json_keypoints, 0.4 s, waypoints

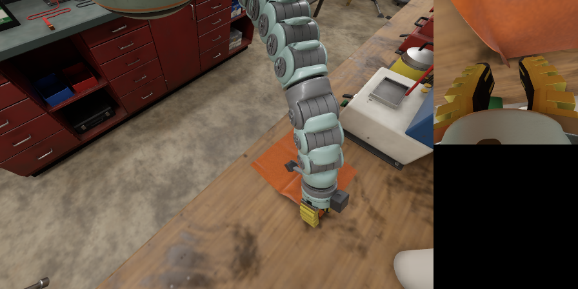R 459 -527 37, 30 -37 -88, 78 62 0, 32. Camera 202 -629 522, -1 52 -85, 100 2 0
{"arm": {"points": [422.9, -482.0, 142.1, 438.6, -542.8, 36.6, 478.9, -510.7, 36.7]}}

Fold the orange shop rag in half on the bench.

{"arm": {"points": [423.2, -482.2, 142.4, 439.4, -542.8, 37.0, 479.1, -511.2, 37.2]}}
